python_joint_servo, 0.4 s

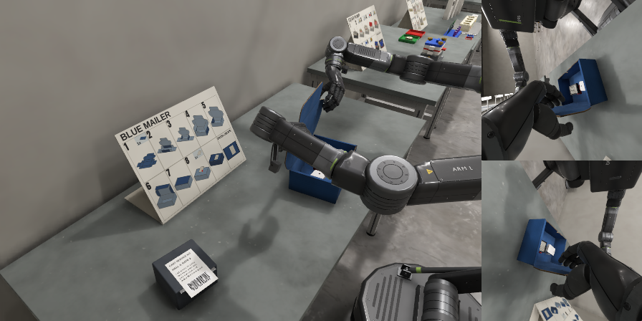R joints 80 31 -58 51 117 -96 -140, 591 -166 971, 39 54 -74, -84 54 -5, 47, tips 15 15 125, 21 77 126, 4 77 125, -12 77 122, -28 81 110. L joints 85 32 -71 50 127 -93 -143, 590 166 972, 38 -55 -75, 85 53 4, 47, tips 15 -16 124, 21 -78 126, 4 -77 125, -12 -78 122, -28 -79 109. Torso joints 267. Base. Camera 344 977 1550, 37 -71 -60, -89 -46 1
right.servo_j([1.392, 0.538, -1.020, 0.894, 2.039, -1.683, -2.445])
right.gripper.move(0.047)
right.move_thumb(0.015, 0.015, 0.125)
right.move_index(0.021, 0.077, 0.126)
right.move_middle(0.004, 0.077, 0.125)
right.move_ring(-0.012, 0.077, 0.122)
right.move_little(-0.028, 0.081, 0.110)
left.servo_j([1.478, 0.564, -1.235, 0.880, 2.208, -1.626, -2.493])
left.gripper.move(0.047)
left.move_thumb(0.015, -0.016, 0.124)
left.move_index(0.021, -0.078, 0.126)
left.move_middle(0.004, -0.077, 0.125)
left.move_ring(-0.012, -0.078, 0.122)
left.move_little(-0.028, -0.079, 0.109)
torso.move(0.267)
base.move(0.000, 0.000, 0.000)

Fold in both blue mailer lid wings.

right.servo_j([1.368, 0.573, -1.010, 0.973, 2.042, -1.647, -2.395])
right.gripper.move(0.033)
right.move_thumb(0.015, 0.022, 0.125)
right.move_index(0.021, 0.069, 0.126)
right.move_middle(0.004, 0.069, 0.125)
right.move_ring(-0.012, 0.069, 0.122)
right.move_little(-0.028, 0.077, 0.110)
left.servo_j([1.461, 0.606, -1.227, 0.966, 2.209, -1.579, -2.440])
left.gripper.move(0.033)
left.move_thumb(0.015, -0.022, 0.124)
left.move_index(0.021, -0.069, 0.126)
left.move_middle(0.004, -0.069, 0.125)
left.move_ring(-0.012, -0.070, 0.122)
left.move_little(-0.028, -0.071, 0.109)
